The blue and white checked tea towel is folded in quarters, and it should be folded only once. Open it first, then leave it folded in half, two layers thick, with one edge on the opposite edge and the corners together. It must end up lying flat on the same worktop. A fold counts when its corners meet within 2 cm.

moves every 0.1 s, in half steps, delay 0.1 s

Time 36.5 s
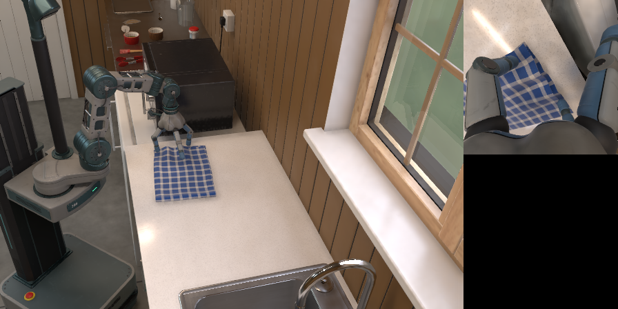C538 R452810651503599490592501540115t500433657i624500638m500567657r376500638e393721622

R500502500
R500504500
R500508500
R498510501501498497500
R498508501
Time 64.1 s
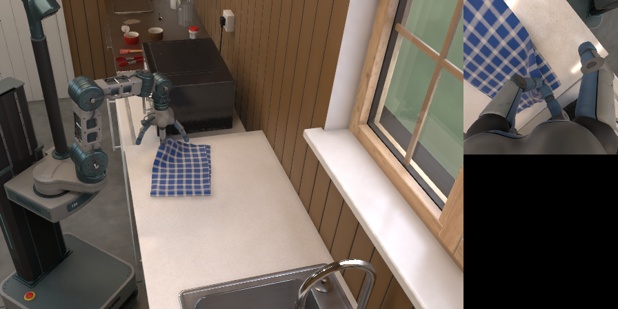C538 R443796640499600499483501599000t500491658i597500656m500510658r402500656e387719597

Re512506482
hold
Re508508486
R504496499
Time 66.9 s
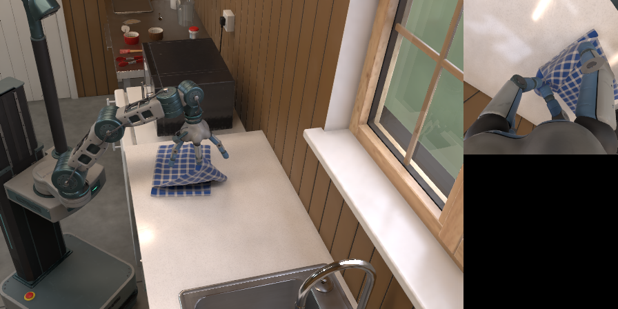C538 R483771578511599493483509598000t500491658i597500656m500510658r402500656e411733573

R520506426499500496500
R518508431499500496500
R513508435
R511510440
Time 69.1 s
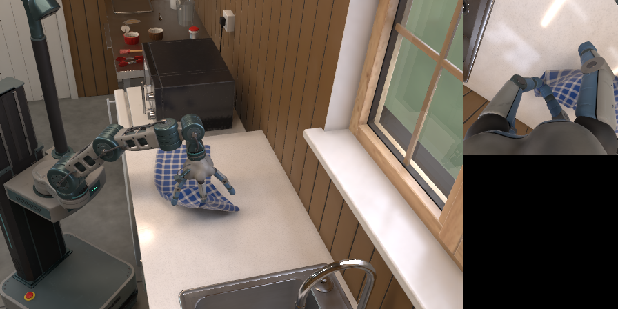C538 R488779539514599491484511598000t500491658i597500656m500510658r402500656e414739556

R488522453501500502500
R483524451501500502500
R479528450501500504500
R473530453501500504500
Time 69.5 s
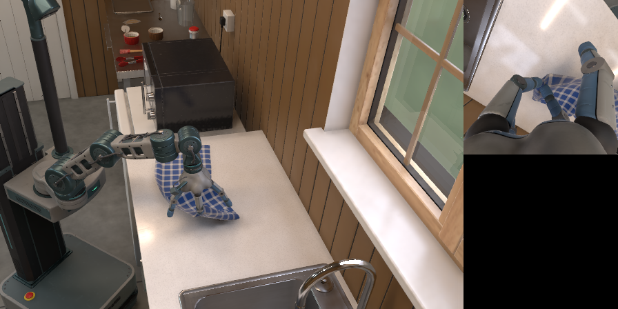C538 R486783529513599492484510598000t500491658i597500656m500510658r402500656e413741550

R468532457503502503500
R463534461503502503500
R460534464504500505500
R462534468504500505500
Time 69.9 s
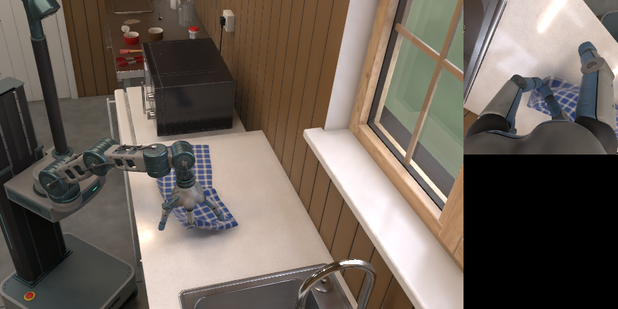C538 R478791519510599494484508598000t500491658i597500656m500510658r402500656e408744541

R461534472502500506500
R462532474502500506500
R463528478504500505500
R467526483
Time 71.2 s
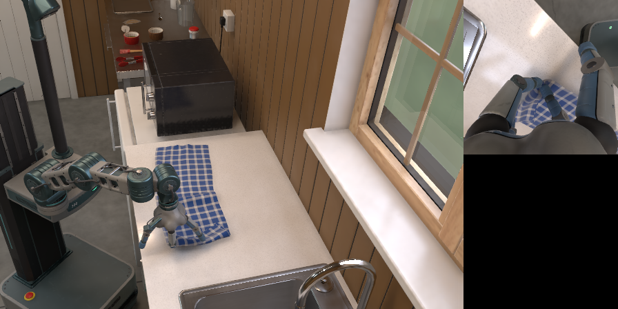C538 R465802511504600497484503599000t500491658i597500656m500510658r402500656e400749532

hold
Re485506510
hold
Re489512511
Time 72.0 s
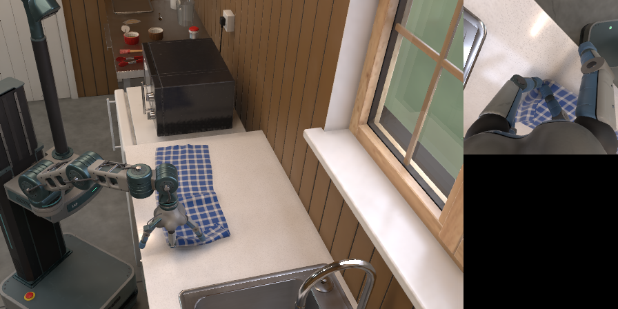C538 R465802511504600497484503599000t500491658i597500656m500510658r402500656e398750534

R493502503e501536513
R493504498501500502500
R494508490503500503500
R490508485505500502500
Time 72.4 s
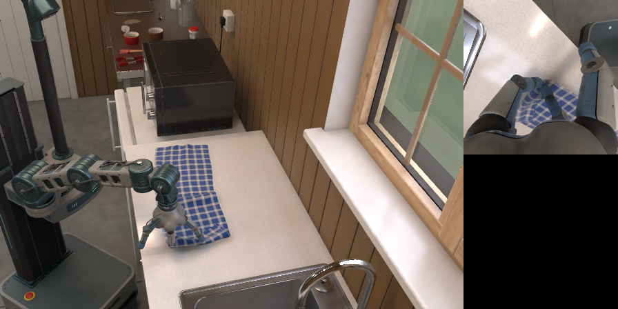C538 R464802510503600498484502599000t500491658i597500656m500510658r402500656e397755537

R487510484506500504500
R488516479508500505500
R491516476510500505500
R494514474508500505500
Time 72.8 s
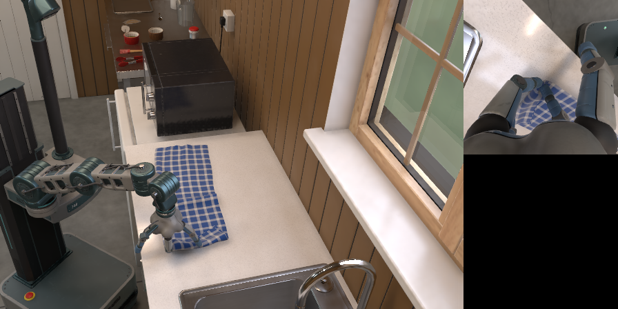C538 R462804507501600503483497599000t500491658i597500656m500511658r402500656e400759536

R496514474508500505500
R500514472508500505500
R502514473508500505500
R505510479508500503500e532506488
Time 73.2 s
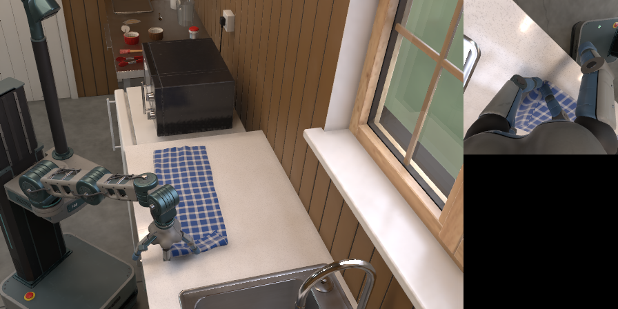C538 R461808500498599511484489598000t500491658i597500656m500511658r402500656e407765530

R506508483508500503500
R505506485
R505506490503500501500e515496501
R500502496501500502500
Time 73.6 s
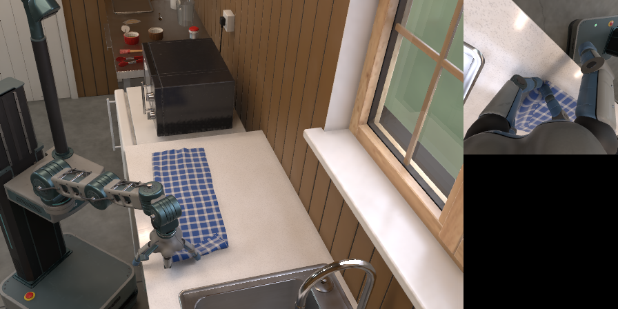C538 R462809497496599516484484597000t500491658i597500656m500511658r402500656e412766529

hold
hold
R499500498
hold
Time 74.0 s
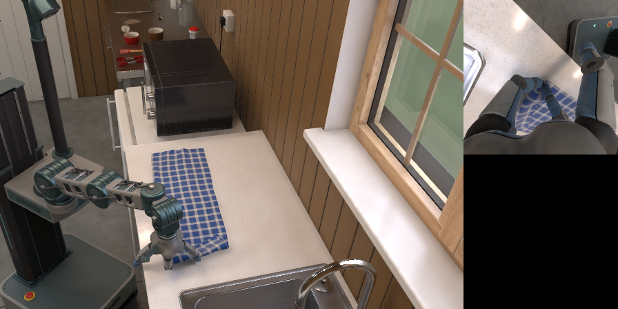C538 R462810497495599516484483597000t500491658i597500656m500511658r402500656e412765530

hold
R503498490t500511494i501500500m500483490
R505498481t500502497i508500496m500493494r492500496
R508500476t500487499i515500492m500510498r481500488e534508506
R504500483t500477500i520500488m500520499r481500488
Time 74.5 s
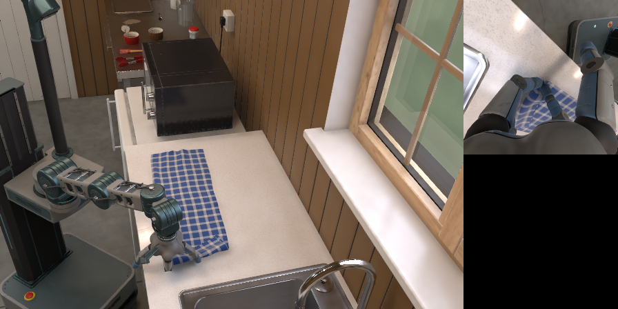C538 R463809494495599516484483597002t500490657i601500654m500511658r399500654e416766530

R500500494t500479500m500523500r486500490
Ri512500490m500515501r489500491
Rt500496500i508500493r492500493
Ri506500495
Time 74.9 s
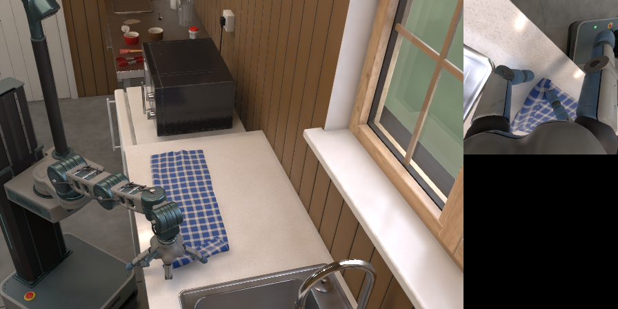C538 R463809492495599516484483597045t500468657i620500642m500532657r380500641e417767530

hold
hold
R501488497497500499500t500496500m500504500e492480501
R500478500492500497500t500494500m500506500e475460501
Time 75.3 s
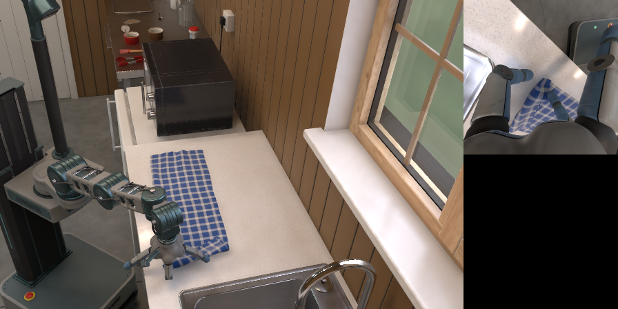C538 R463809492495599516484484597047t500467657i624500638m500533657r377500638e417765530

R499476503489500494500t500493500m500507500
R500478506489498494500t500495500m500505500
R507478512488498492500t500494500m500507500
R513482516486500492500t500495500m500506500
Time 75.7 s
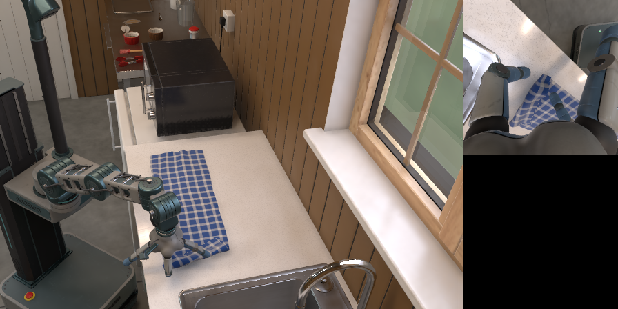C538 R464804493500600507483493598062t500459657i624500638m500540657r376500638e410756532

R514482520486500491500t500493500m500507500
R521482526486500491500m500505500
R527484530484498491500t500493500m500507500
R530486533481498490500
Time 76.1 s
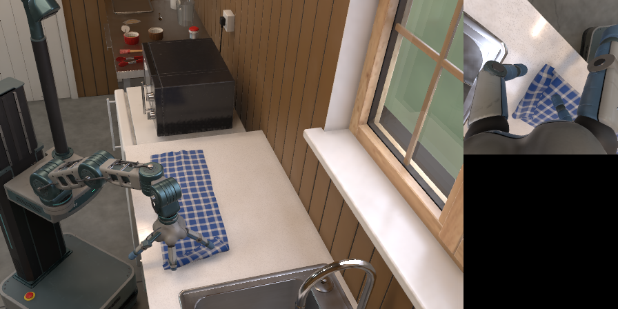C538 R467801497505600498483503598075t500452657i624500638m500547658r376500638e406750536

R534486538481500490500t500493500m500508500
R536486537481500490500
R539490539480498488500t500493500m500508500
R539492540480498488500
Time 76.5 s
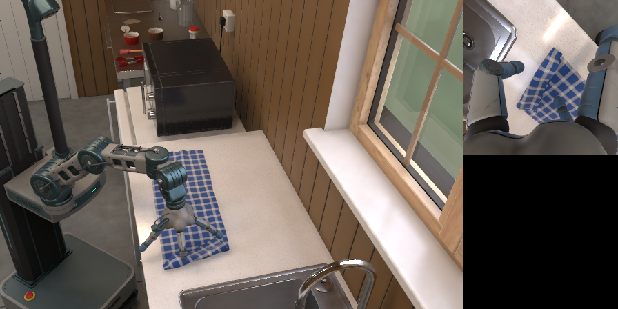C538 R475798505512598484483518597090t500445657i624500638m500554658r376500638e405743545

R535492540480500488500
R537494546481500490500
R535496544481498490500
R530498540480498488500
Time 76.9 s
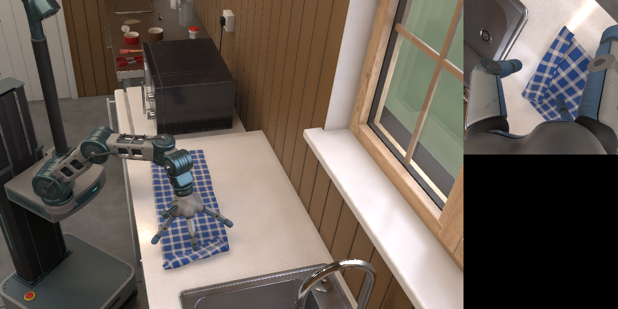C538 R484797514521593470484534593099t500441657i624500638m500559658r376500638e405739556

R529502536480500488500e502502533
R528504532481500490500
R524506529482500492500
R519506522484500491500
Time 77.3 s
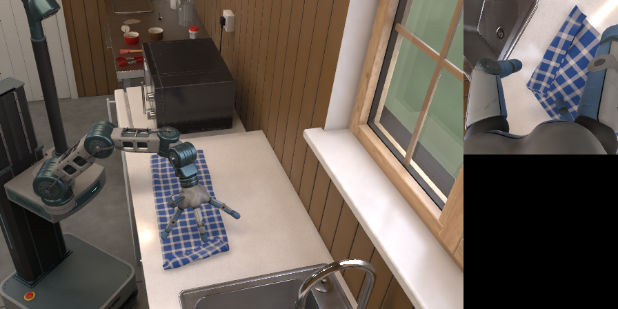C538 R490797521528586457487547587099t500441657i624500638m500559658r376500638e405739563

R513508516484498491500
R508512510486498491500
R505512502486500492500
R501512497489500494500
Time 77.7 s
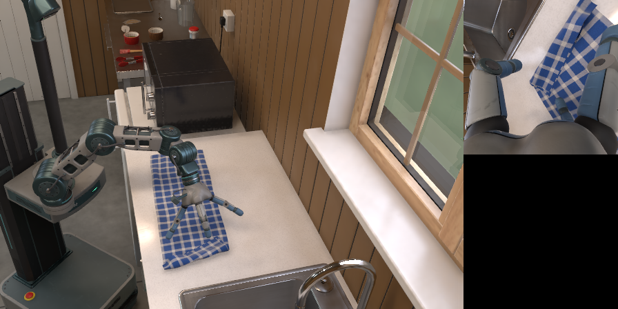C538 R492799523533579449490557581099t500441657i624500638m500559658r376500638e404740566

R501516497490498495500
R500518496492500495500
R501512497494500496500
hold
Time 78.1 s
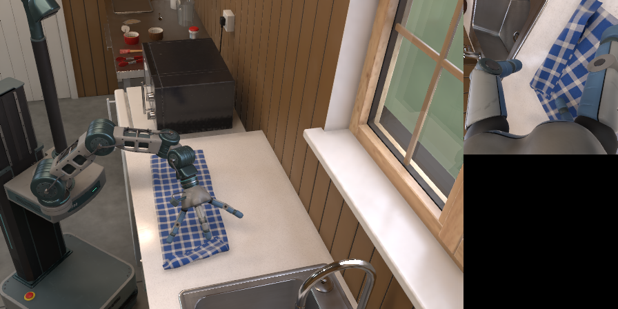C538 R493802522536575444491562578099t500441657i624500638m500559658r376500638e404741566

hold
hold
hold
R502502495
R506504487
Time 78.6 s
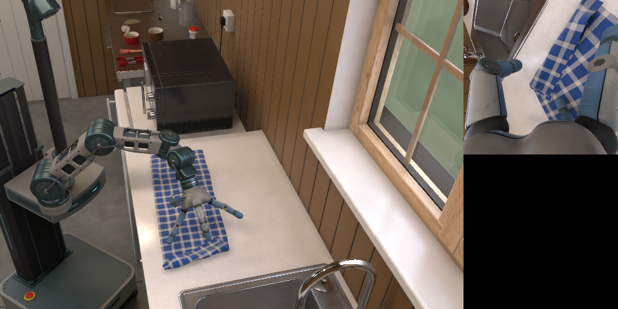C538 R493802521536574444492563577099t500441657i624500638m500559658r376500638e404741566

R508504482
R512502480
R512500476
R513500473
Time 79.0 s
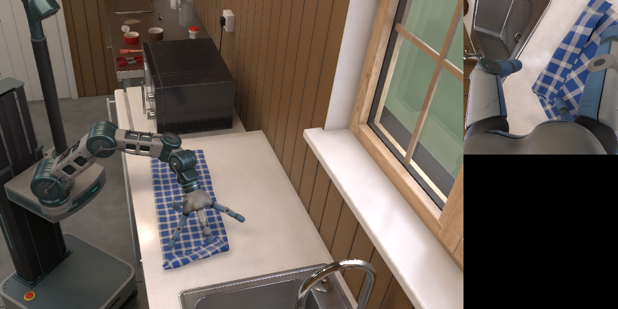C538 R495803517536575444491563578099t500441657i624500638m500559658r376500638e406742564

R514500471e512516487
R515500473
R514500471
R517500472
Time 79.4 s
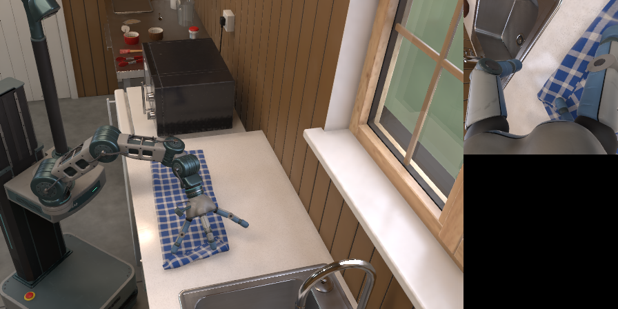C538 R498803511536575444491562578099t500441657i624500638m500559658r376500638e409745562

R516500470
R514500471
R511498474
R511498479
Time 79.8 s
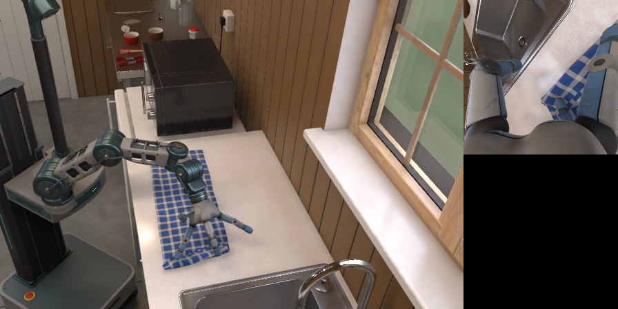C538 R501803505536575444491562578099t500441657i624500638m500559658r376500638e412747559

hold
hold
hold
hold
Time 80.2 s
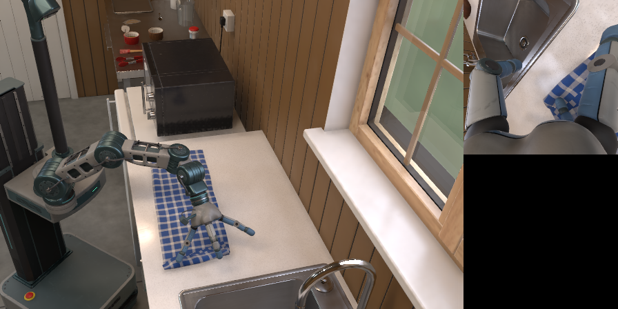C538 R502803504536575444491563578099t500441657i624500638m500559658r376500638e413748559

hold
R500490500
R499480503
R498474511
R496474523
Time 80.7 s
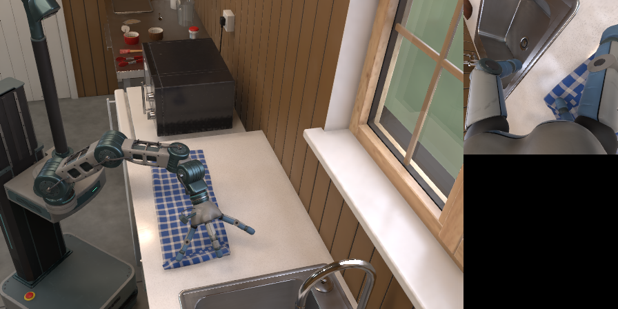C538 R502800504536574444492563578099t500441657i624500638m500559658r376500638e413746560

R495480536
R493492548
R492502550
R492514546
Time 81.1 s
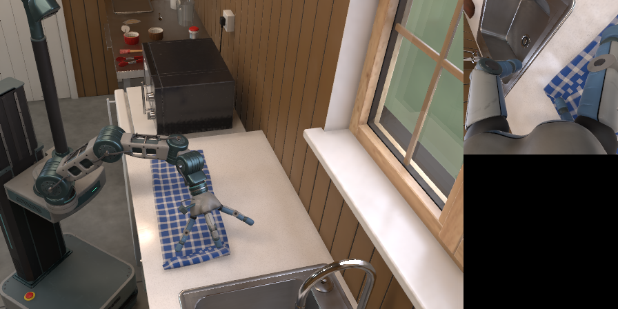C538 R500797512536574444491563577099t500441657i624500638m500559658r376500638e411743564

R494522534e496508512
R498526522
R500524506
R503520497
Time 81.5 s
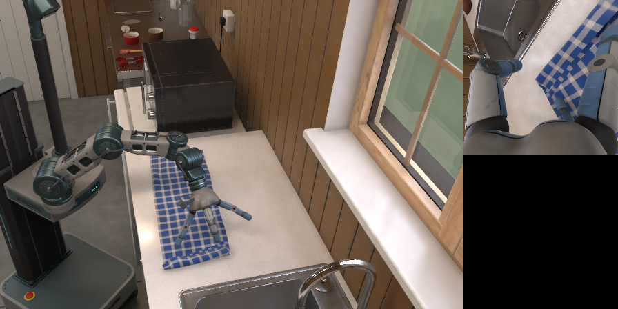C538 R500801519536574444492563577099t500441657i624500638m500559658r376500638e410744566

R506510487
R507502480
R511500479
R512500476
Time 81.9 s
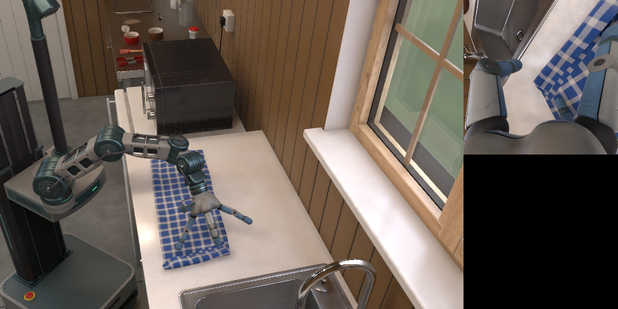C538 R501803516536575444491563577099t500441657i624500638m500559658r376500638e412746564

R511500474
R511500472
R512500472
R512500472
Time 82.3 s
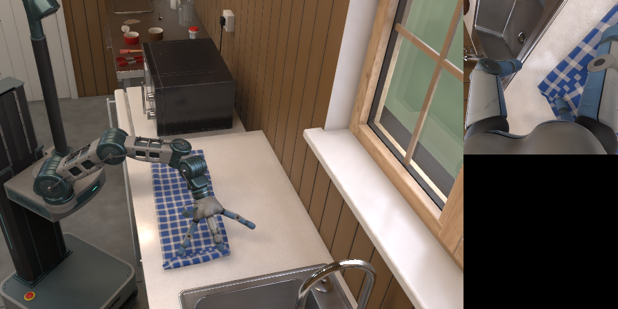C538 R503803511536575444491563578099t500441657i624500638m500559658r376500638e414747562

R512498472
R511500472
R511500479
R507500484
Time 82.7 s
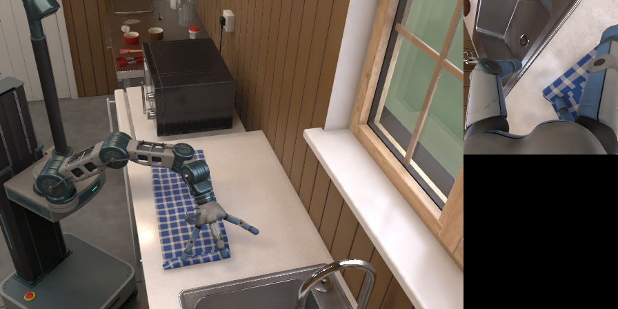C538 R506803505536575444491562578099t500441657i624500638m500559658r376500638e417749560

R503498490
hold
hold
hold
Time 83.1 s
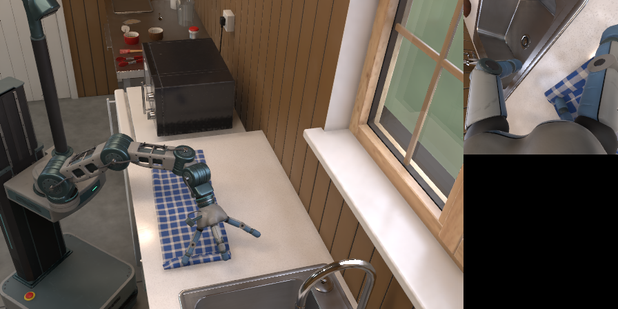C538 R506803503536575444491563578099t500441657i624500638m500559658r376500638e418750559

R504500494
R506500487
R507500480
R508500476
R509500475
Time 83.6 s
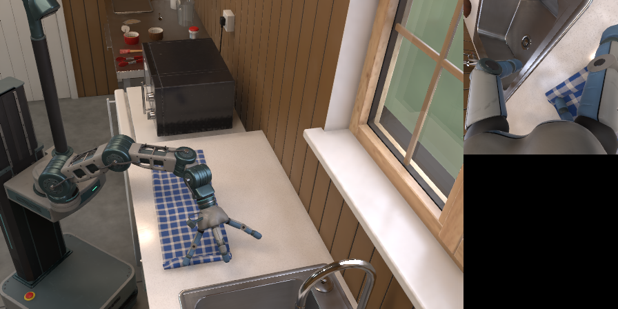C538 R508803499536575444491563578099t500441657i624500638m500559658r376500638e420751558

R510500477
R509500475
R511500474e515520490
R511500472
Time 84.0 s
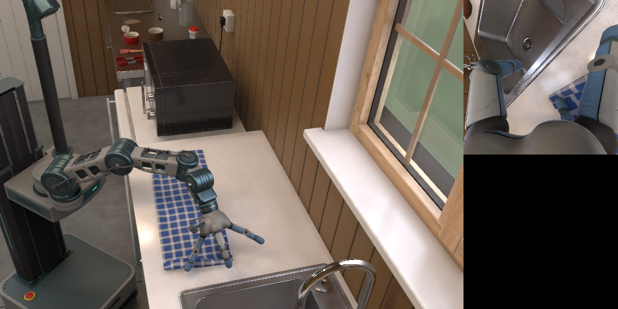C538 R510803494536575444491562578099t500441657i624500638m500559657r376500638e423754556

R509500473
R507500474
R506498476
R506496478
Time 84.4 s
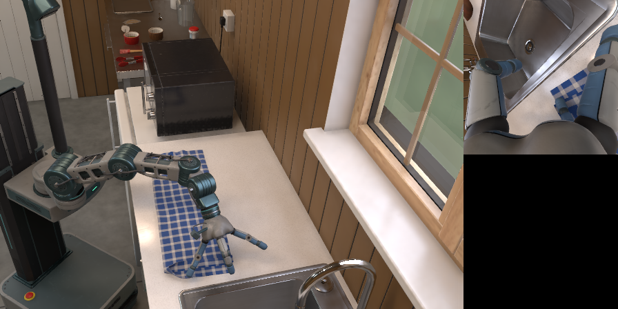C538 R511803489536575444491562578099t500441657i624500638m500559657r376500638e426757554

R505496481
R504492483
R503488486
R503484490
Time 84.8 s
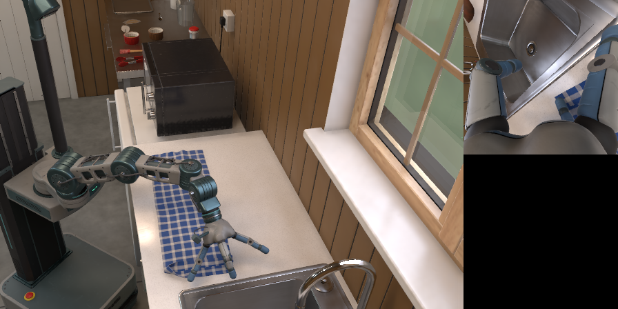C538 R512803485536575444491562578099t500441657i624500638m500559657r376500638e427759553

R503486497
R500490500
R500496500
hold
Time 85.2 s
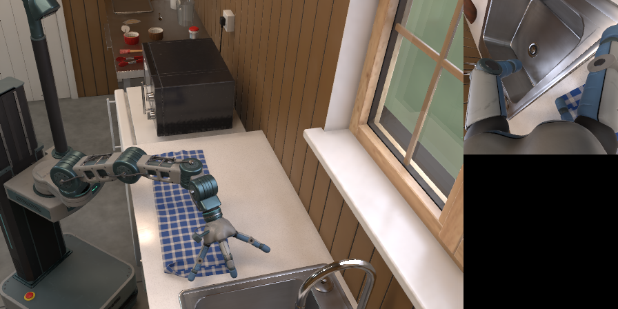C538 R513800484536575444491563578099t500441657i624500638m500559657r376500638e429759553

hold
hold
R489492504
R480484508
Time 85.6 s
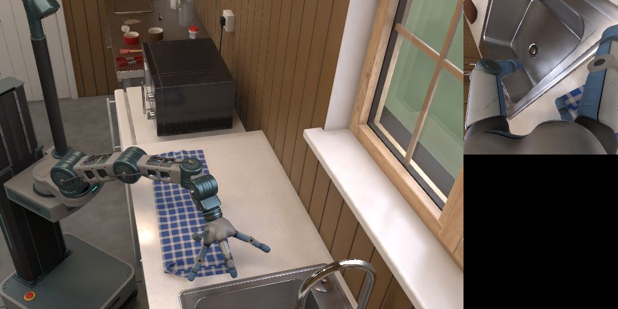C538 R513800484536574444491563577099t500441657i624500638m500559657r376500638e429759553

R469478510e466472496
R466478513
R461480515
R454482514
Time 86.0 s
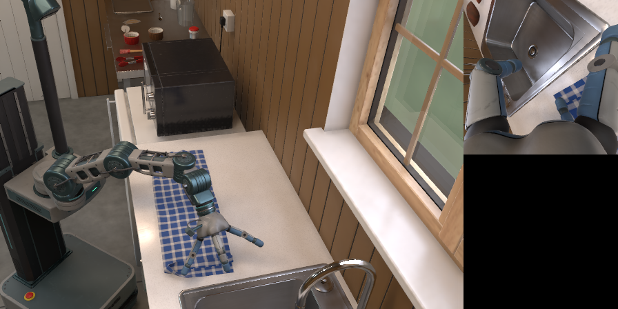C538 R507795486536574443492563577099t500441657i624500638m500559657r376500638e422753553

R448488516
R445492517
R438496518e435472498
R436500517
